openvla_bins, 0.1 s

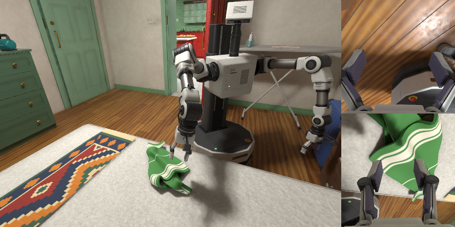R 35 181 738, -19 87 45, -98 -16 -10, 50. L 855 231 1083, 3 89 45, -94 18 -28, 96. Camera 1122, -3 -89 -45

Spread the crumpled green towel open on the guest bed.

135 140 118 124 121 117 138 128 128 128 128 128 128 255
